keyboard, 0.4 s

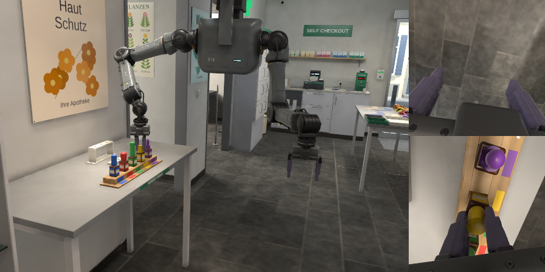R -319 487 1664, 0 100 0, 100 0 5, 25. L 399 448 1216, 0 100 0, -96 0 29, 94. Base. Camera 1473, 1 24 97, 100 -3 0

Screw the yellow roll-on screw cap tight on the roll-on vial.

R> r1 w1 e48 x6
